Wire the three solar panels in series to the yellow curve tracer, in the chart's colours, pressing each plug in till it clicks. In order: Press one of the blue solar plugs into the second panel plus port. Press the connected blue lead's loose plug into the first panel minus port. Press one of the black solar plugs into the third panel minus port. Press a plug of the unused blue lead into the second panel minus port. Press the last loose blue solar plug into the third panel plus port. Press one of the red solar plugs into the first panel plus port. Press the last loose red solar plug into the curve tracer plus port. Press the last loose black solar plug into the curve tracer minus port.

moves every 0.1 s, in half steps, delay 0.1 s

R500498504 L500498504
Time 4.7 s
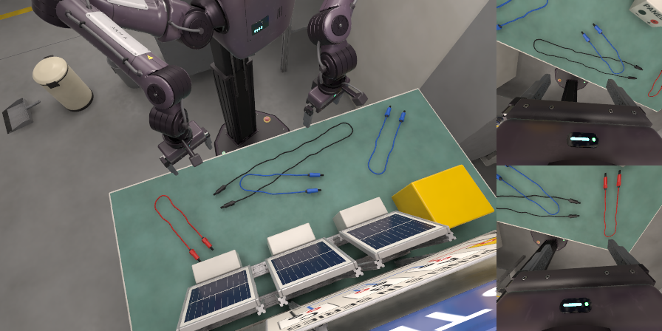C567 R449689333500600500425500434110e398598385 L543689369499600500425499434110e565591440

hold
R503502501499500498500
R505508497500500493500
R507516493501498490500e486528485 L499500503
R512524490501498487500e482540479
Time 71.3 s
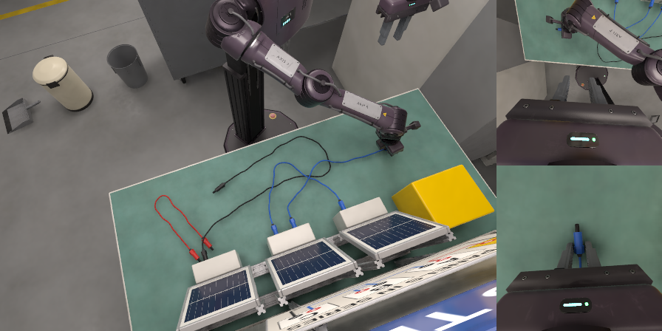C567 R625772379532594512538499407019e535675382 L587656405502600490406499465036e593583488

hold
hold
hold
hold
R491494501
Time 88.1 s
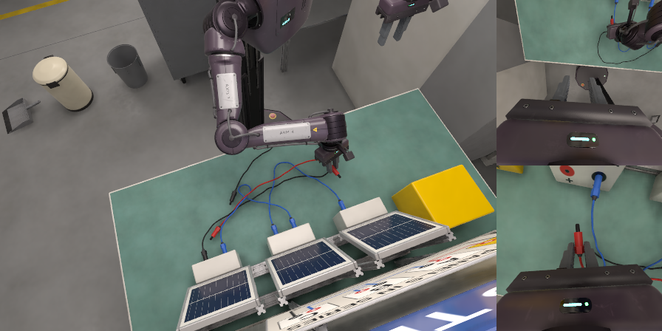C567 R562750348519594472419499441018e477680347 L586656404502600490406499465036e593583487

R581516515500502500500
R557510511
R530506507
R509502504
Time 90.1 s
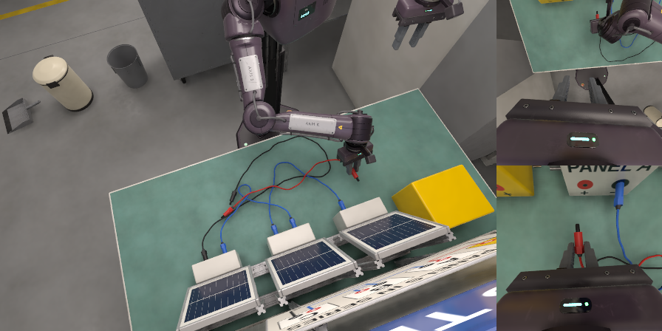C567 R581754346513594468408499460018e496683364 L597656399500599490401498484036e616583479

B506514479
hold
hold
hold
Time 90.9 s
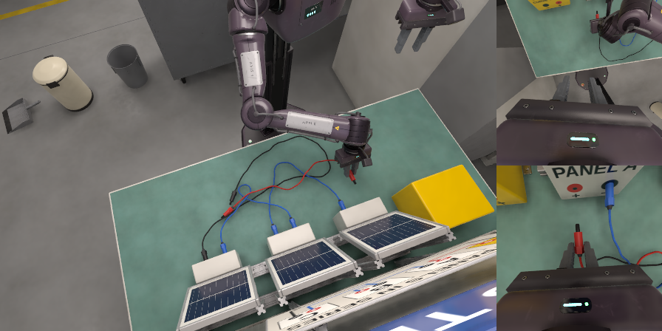C567 R579754344511594468406499465018e495683368 L597656395500600490401499490036e624583474

hold
hold
hold
hold
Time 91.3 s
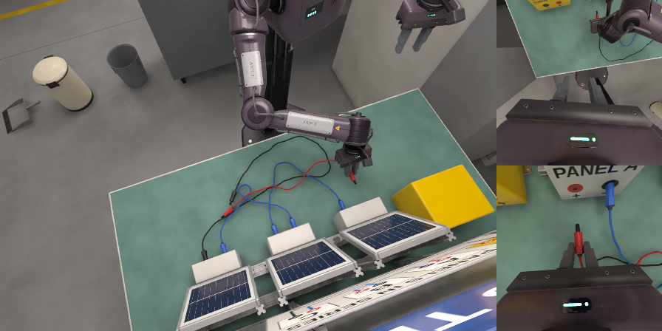C567 R579754344511594468406499465018e496683368 L596656395500600490401499490036e624583474

R502500499
R504506488
R507516474
R512524456
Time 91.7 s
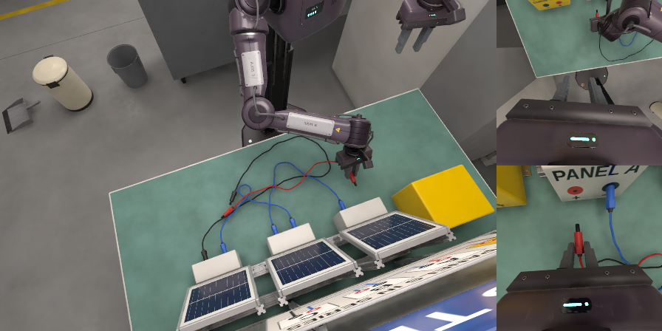C567 R579755342511594468406499465018e496683368 L597656395500600490401499490036e624583474

R518526446
R516520451
R512510466
R504504483
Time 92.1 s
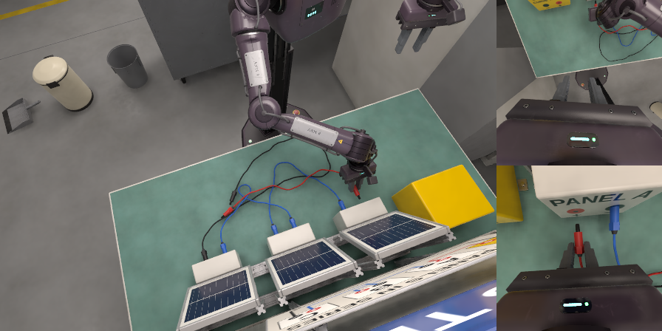C567 R583761331511594468406499465018e500682368 L596656395500600490401499490036e624583474

hold
R499498503
hold
hold
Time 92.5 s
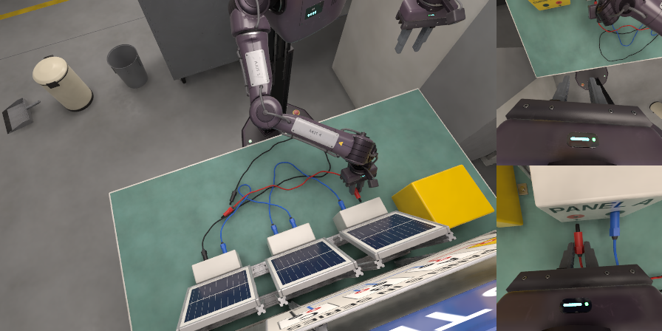C567 R583761330511594468406499465018e501682368 L596656395500600490401499490036e624583474

hold
R500496500
R502496496
R504498495
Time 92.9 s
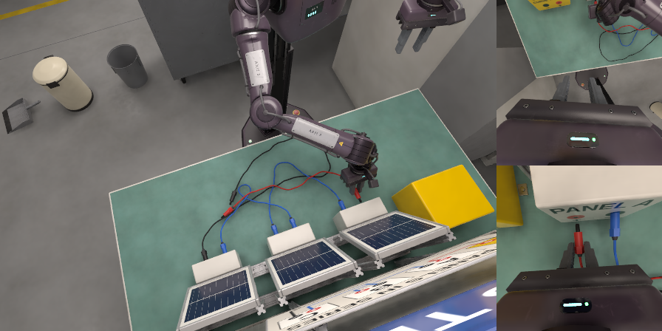C567 R584761329511594468406499465018e501682368 L596656395500600490401499490036e624583474

R504498495499500498500
R504496495
R502496492
R502498492
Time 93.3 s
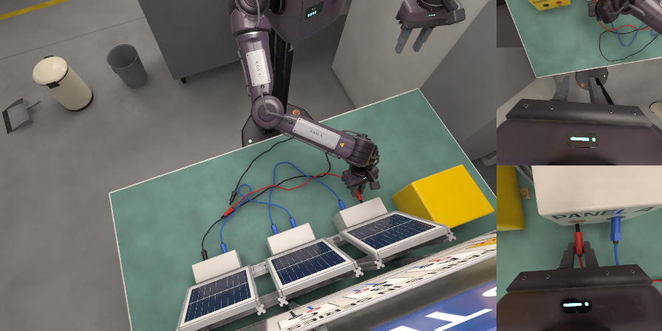C567 R585761327512594467406500465018e502682368 L596656395500600490401499490036e624583474

R502498492
R503498493
R504498491
R505496490
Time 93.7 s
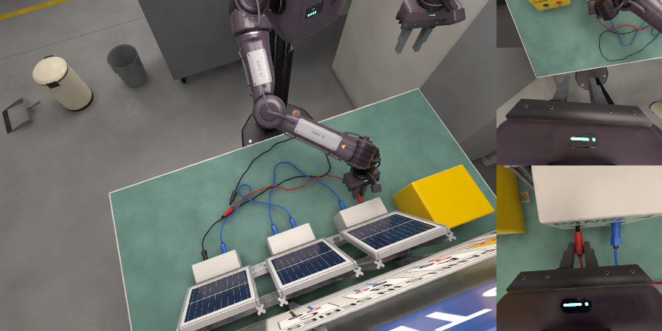C567 R585761325512594468406500465018e504681368 L596656395500600490401499490036e624583474

R504496488
R504498488
R505498485
R505498482
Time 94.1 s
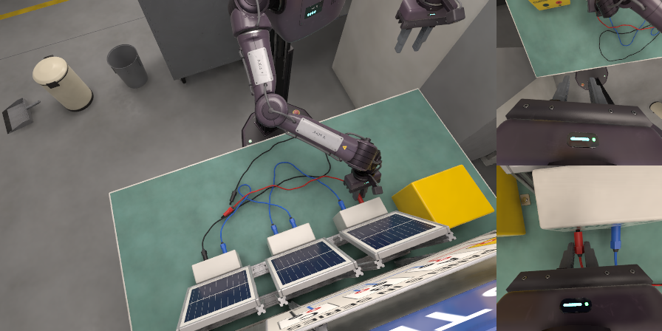C567 R586761324512594468406500465018e506681368 L596656396500600490401499490036e624583474

R508498479
R508498479
R500500500500500500500
R500498500496502498500
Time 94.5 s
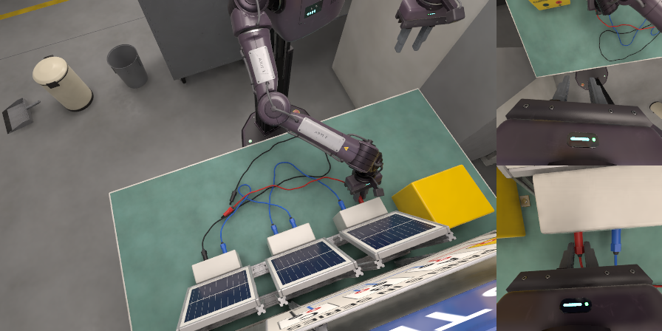C567 R586761323511595469406499465018e508680368 L596656396500599490401499490036e624583474

hold
R500498500499500498500
hold
hold
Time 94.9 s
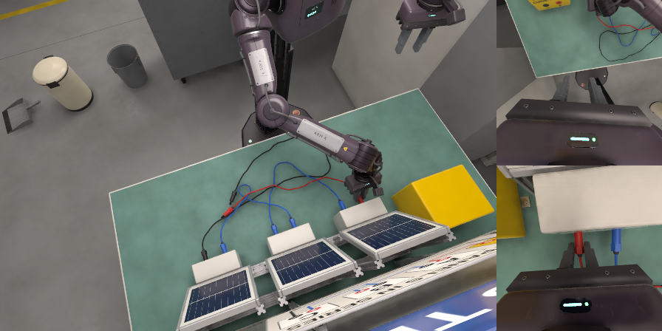C567 R586761323511594468406500465018e506681368 L596656395500600490401499490036e624583474

R502496499
R500494500
R499494503
hold
hold
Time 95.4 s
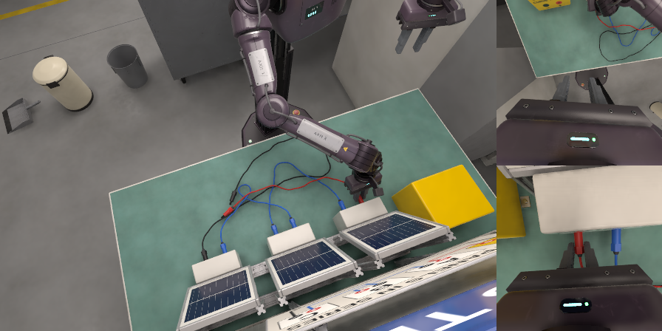C567 R586761323511594468406500465018e506681368 L597656395500600490401499490036e624583474

hold
R499494503497500499518 L497522495497504499500
L498548485496508500500
L498570475496512500500
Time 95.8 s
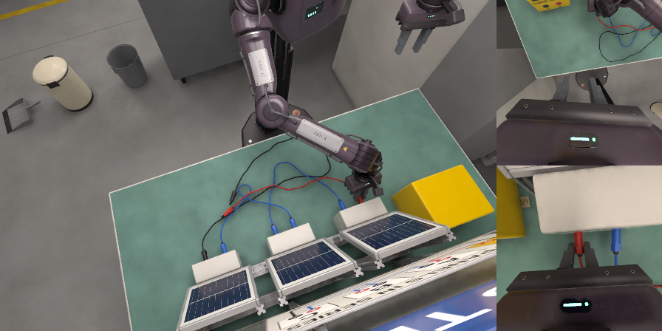C567 R586761323511594468406500465018e506681368 L596658394500599489400499491036e625584473

L498586468493514500500e515530457
L497594466492514498500
R498496504 L496596467493516500500
R495482508 L495596465491516501500
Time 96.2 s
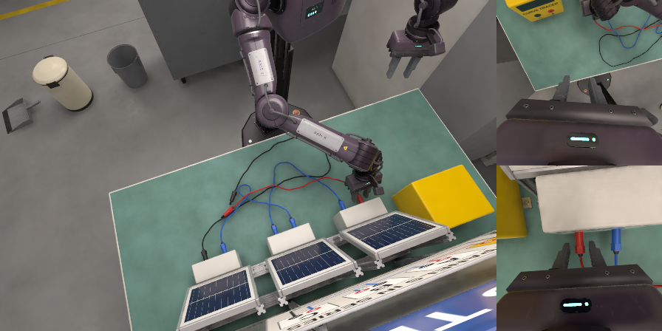C567 R586761323512594467406500465036e506681368 L596676387499599485400499501036e629590465

R488464515 L496596464491516501500e506544451
R467442526502498499500 L496596464491516501500e501544450
R442430535503496501500 L495594465491516501500e501550450
R418436536503492501500 L495594465491516501500e502554451
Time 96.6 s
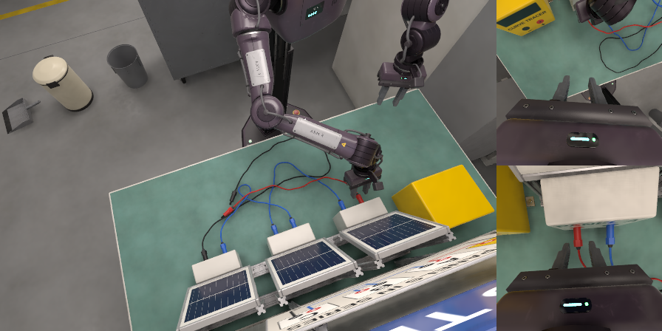C567 R583753326512594468407500465036e500680366 L595698379496598481401498513036e631600455

R405450533504490502500e413476487 L496594464491516501500e499558451
R400458529504490502500e411452483 L498594463491516501500e496562453
R401464530505490504500e410438486 L498594463491516501500
R400466533505490504500e409430494 L498594463491514501500e504584462
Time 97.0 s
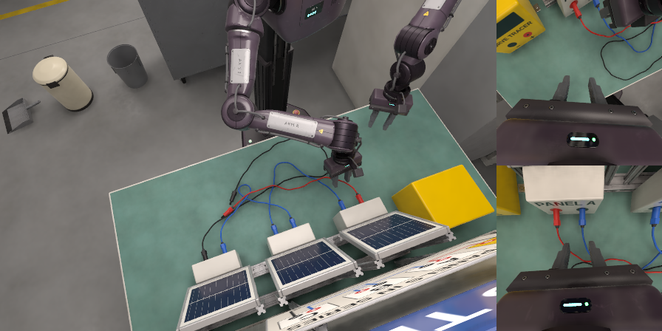C567 R564741333514594470409500458036e480674363 L594719370492597476403499525036e630612444

R400466533505490504500e407436507 L497594466491514501500e506594468
R398464534507490503500e405450523 L498596468492516503500e503598475
R396462534507490503500 L498590468492516503500e499598479
R397464532504490502500 L498572475492512503500e496580486
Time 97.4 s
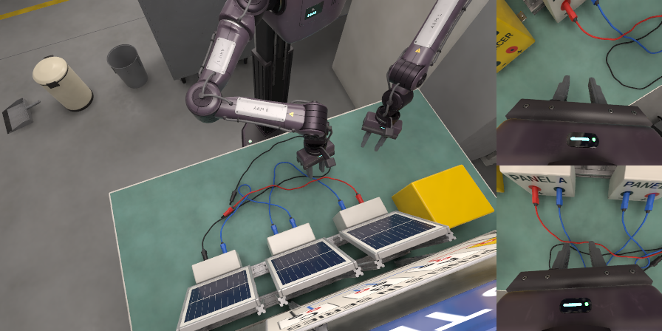C567 R544735338514595473412500452036e458660365 L593738363489595472406499535036e631631437

R403466531504490502500 L500552481494508502500e491556489
R421470525504492502500 L501528490496506500500
R443480518504494502500
R470488509
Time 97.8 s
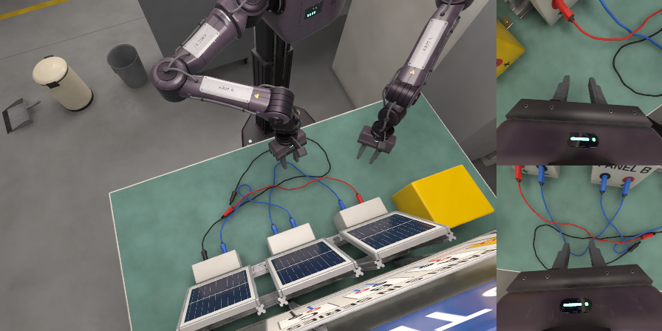C567 R521726345515596477416500445036e439650376 L593753357485594470410499543036e630643435

R492496505
hold
hold
hold
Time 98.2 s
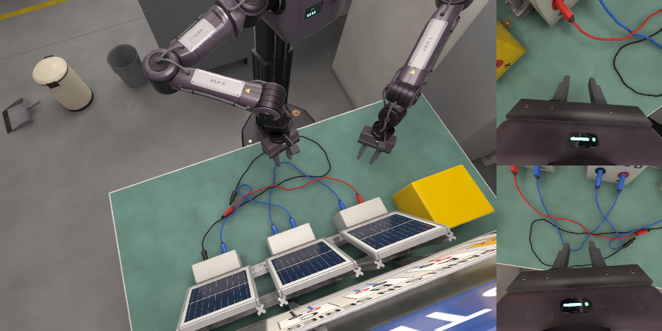C567 R517725346514597479417500444036e436648379 L593753357485594469410499543036e630643435

hold
hold
hold
L502498503
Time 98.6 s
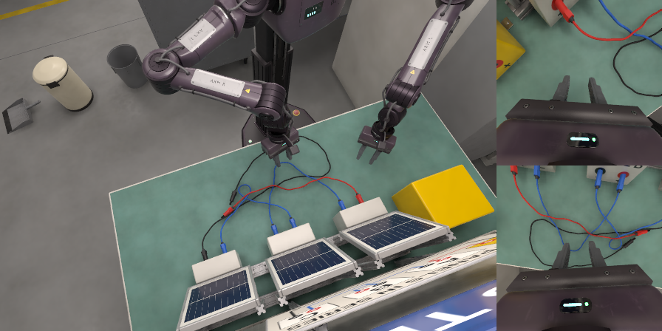C567 R517725346514597479417500444036e436648379 L593753357485594469410499543036e630643435

L505498504
hold
hold
hold
B500498497
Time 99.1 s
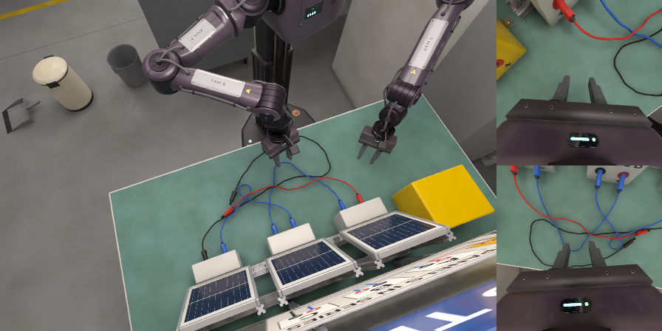C567 R517725346514597479417500444036e436648379 L593753357485594469410499543036e630643435

B500491490
B500481479
B500472468
B500464458
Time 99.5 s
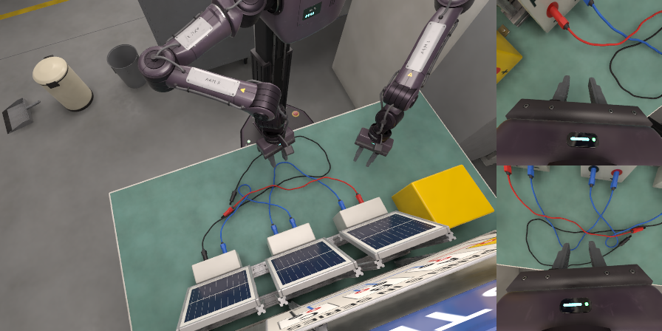C567 R511725345513597478415499447036e429648380 L588753354483594469411499546036e625643429

B500457450
B499452444
B499449440
B499448439
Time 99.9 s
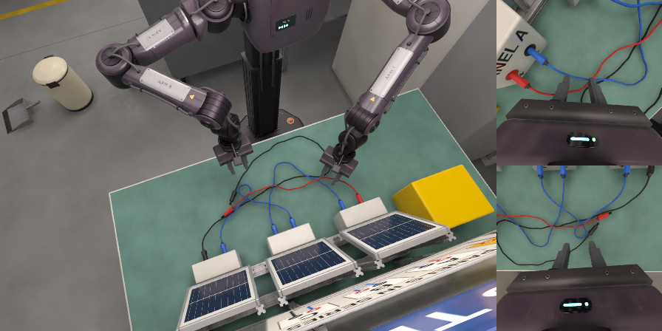C567 R474725338510597477408500460036e400648386 L551753336479594473419499559036e602643406

B499448440
B499450442
B499455447
B499461453
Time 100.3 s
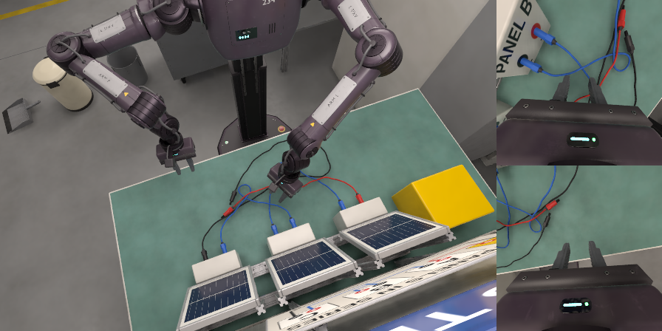C567 R434725338506597475403500476036e366648399 L510753323475594476430499571036e567643381

B500468462
B500476472
B500485483
hold
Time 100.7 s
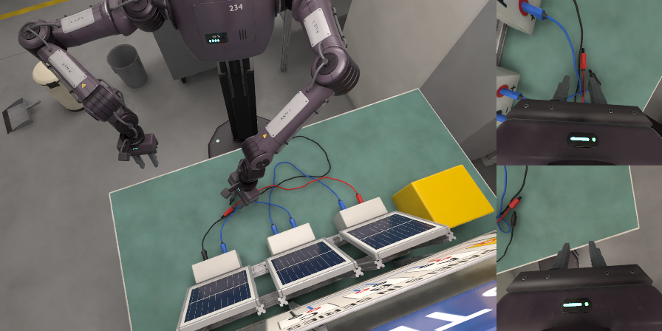C567 R400725344503597474401500490036e345648411 L473753318472594480441500581036e543643369

hold
hold
hold
hold
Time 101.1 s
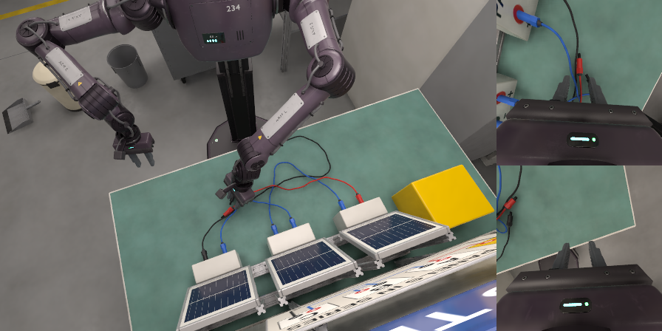C567 R399725344502597474400500491036e344648412 L472753318472594480442499581036e541643368

hold
hold
hold
hold
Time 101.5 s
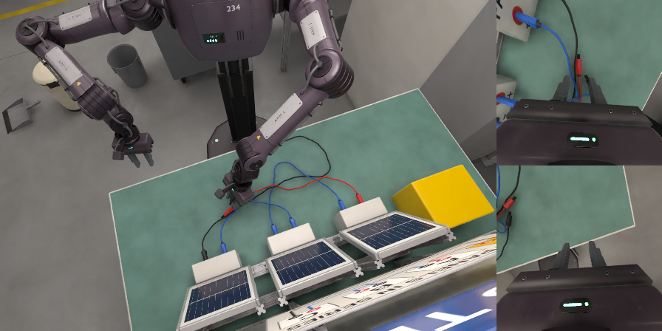C567 R398725344502597474400500491036e343648413 L471753318472594480442500581036e541643368

R504498502 L500508500502496499489
L493518500502494496500
L485526502506492494500
L485530498505490492500
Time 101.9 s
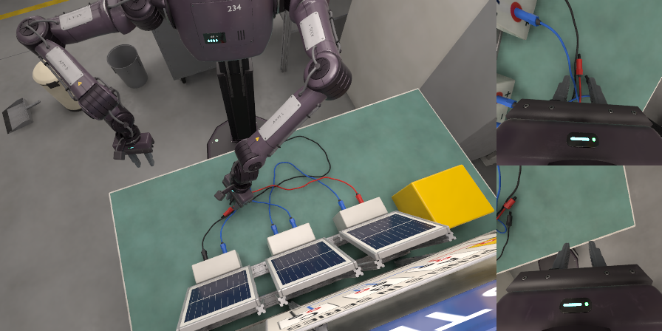C567 R398725344502597474400500491036e343648413 L470755318473594481440499580035e538645368

L486530500505488492500
L490528499506490494500
L494530499
L496532498500498500500
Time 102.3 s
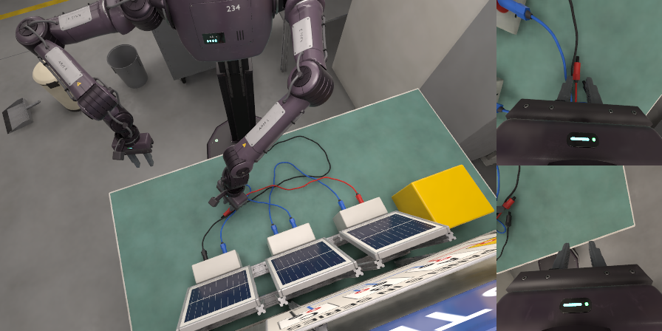C567 R398725344502597474400500491036e343648413 L467762317480597484434499575025e529651368

L498526494
L503518493
L502514496
L500510500e490522504
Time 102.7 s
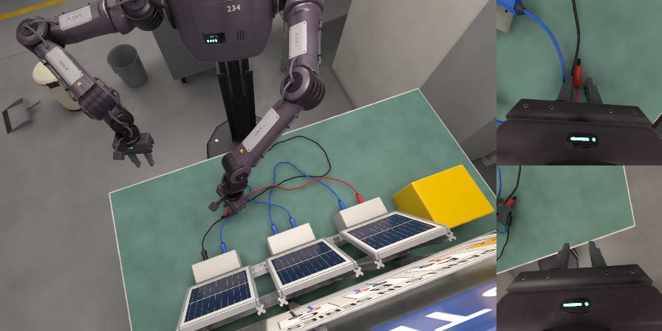C567 R398725344502597474400500491036e343648413 L466768315480597484433499574025e526656368

L497506507
L496502509
L496500509
L495504508
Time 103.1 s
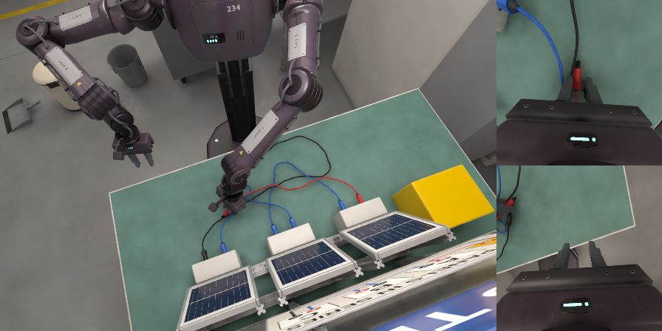C567 R398725344502597474400500491036e343648413 L465770316480597483433499574025e525659369

L498506504
L501506502
hold
hold
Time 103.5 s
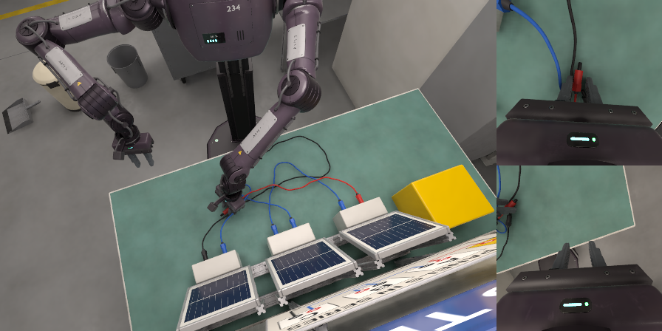C567 R398725344502597474400500491036e343648413 L464772316480597483433499574025e524660369

L501500502
L501500502500500500475
hold
hold
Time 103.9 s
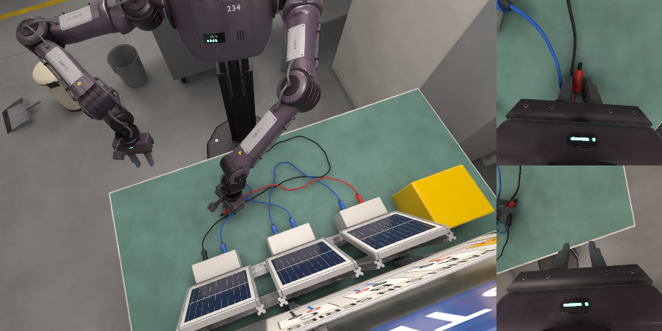C567 R398725344502597474400500491036e343648413 L464772316480597483433499574025e524660369

hold
hold
hold
hold
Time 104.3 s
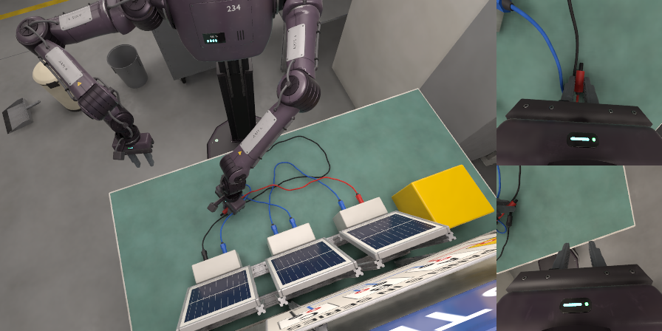C567 R398725344502597474400500491036e343648413 L465772316481597483433499574016e524660369

hold
L502490506
L503480508
L506468506
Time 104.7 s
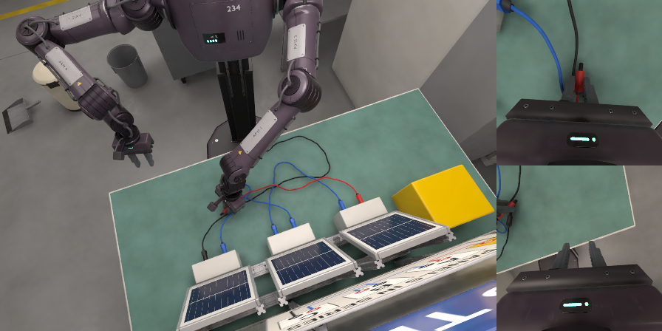C567 R398725344502597474400500491036e343648413 L464770316480597483433499574016e524659369

L508458505
L506452506
L507454507
L504464507
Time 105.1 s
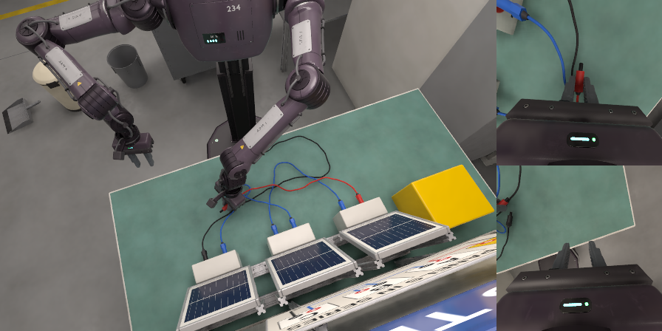C567 R398725344502597474400500491036e343648413 L465762317480597483433499574016e529654368

L503476505
L502488503
hold
hold
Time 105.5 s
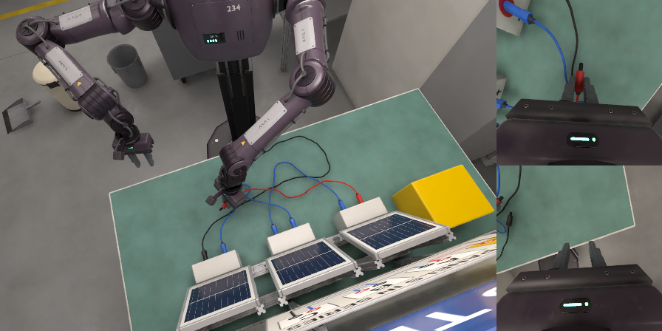C567 R398725344502597474400500491036e343648413 L466757317480597483433499574016e531650368

L502498503
L506498506
L526496507500494500500e514494500
L551494510498486501500e539488501
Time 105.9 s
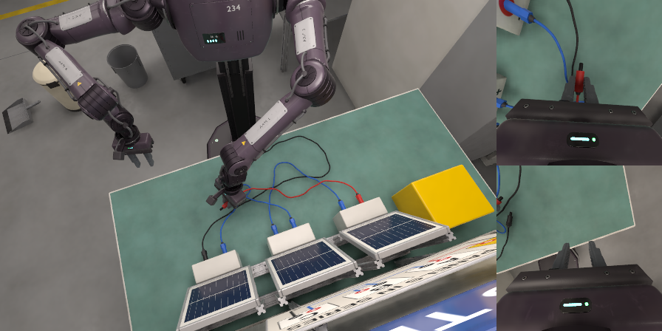C567 R398725344502597474400500491036e343648413 L467757318480597483433499574016e532650368

L579494516498480501500e566488507
L601494521498476501500e582488514
L609492523499474503500e587486520
R502498503 L607494522499472503500
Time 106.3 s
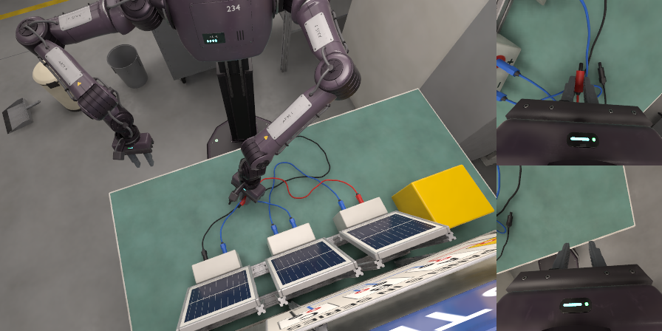C567 R398725344502597474400500491036e343648413 L485756321483596479422499562016e546647370

L604494521498472501500
L604494521497474499500
L604494521498474501500
L606494520498474501500e577508553
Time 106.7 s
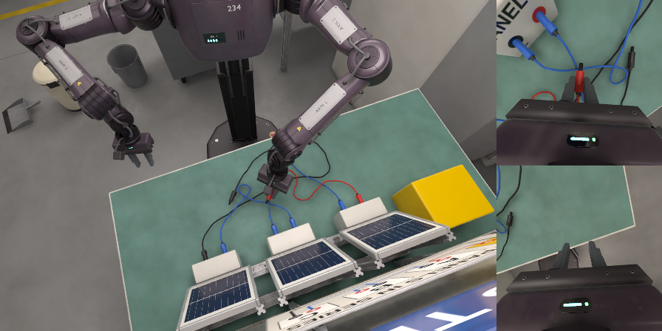C567 R398725344502597474400500491036e343648413 L506755325486596475411499546016e566645378

L608496521498474501500e572504556
L609496523498474501500e560498557
L607494522497472499500e554492555
L605494523497472499500
